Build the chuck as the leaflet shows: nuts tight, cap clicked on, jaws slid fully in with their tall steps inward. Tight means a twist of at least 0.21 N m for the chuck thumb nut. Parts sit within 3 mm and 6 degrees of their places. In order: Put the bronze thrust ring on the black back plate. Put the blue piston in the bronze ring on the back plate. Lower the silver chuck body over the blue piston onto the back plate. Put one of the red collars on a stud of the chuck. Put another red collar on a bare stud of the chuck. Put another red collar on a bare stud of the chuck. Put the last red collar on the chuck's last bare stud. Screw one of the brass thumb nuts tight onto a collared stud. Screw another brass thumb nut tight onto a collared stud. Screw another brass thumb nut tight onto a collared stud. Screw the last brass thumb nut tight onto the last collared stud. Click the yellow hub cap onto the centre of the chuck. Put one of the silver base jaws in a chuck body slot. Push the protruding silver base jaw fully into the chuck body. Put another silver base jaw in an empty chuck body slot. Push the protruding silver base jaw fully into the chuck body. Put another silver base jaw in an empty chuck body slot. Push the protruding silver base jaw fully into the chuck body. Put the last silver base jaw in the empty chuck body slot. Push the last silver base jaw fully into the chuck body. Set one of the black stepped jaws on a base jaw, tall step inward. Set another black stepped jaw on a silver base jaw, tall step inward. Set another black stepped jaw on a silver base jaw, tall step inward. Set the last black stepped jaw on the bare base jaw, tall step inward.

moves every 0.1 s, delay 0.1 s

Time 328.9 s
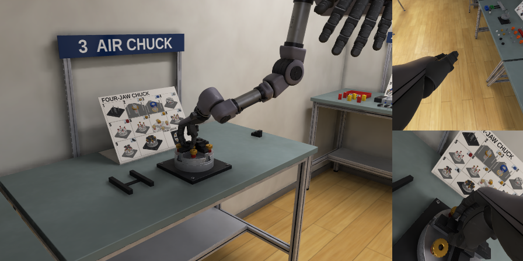C517 R496609563499600501429499570035t515522624i523572626m505572626r488541560l473538554e590538567 L566499403484587547548465580029t555396574i530357597m505346602r480356598l456380588e648505402

Rt500495500r500500504l500500504
Ri500504500r500500503
Rt500495500i500505500
Rt500494501
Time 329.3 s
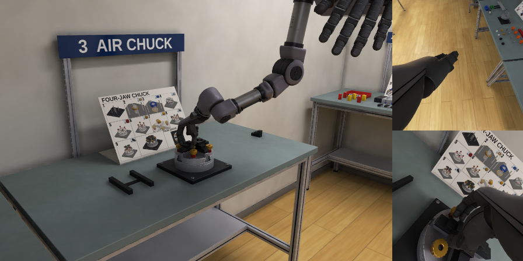C517 R496609563499600501429499570039t515521624i523573625m505576626r489540565l473538559e590538567 L566499403484587547548465580029t555396574i530357597m505346602r480356598l456380588e648505402

R500500500i500505501
R500497500t500493501i501506501
R500484500
R503473503500501500500t501493500i500503500
R516477519500507500500t500501500i500498500
